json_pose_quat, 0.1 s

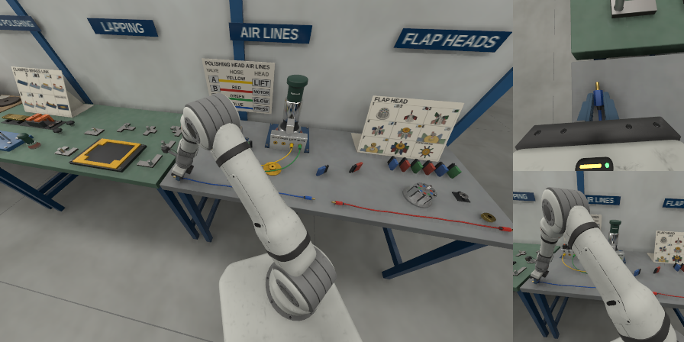R 625 360 17, 20 44 -88, 91 -42 -1, 16. Base. Head -15 48. Camera 0 130 665, 65 -17 -74, -25 -97 0
{"arm": {"position": [0.625, 0.360, 0.017], "rotation": [0.136, -0.816, -0.522, -0.207], "gripper": 0.016}, "base": [0.000, 0.000, 0.000], "head": [-0.257, 0.837]}

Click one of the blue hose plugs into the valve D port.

{"arm": {"position": [0.625, 0.360, 0.023], "rotation": [0.132, -0.818, -0.519, -0.211], "gripper": 0.000}}
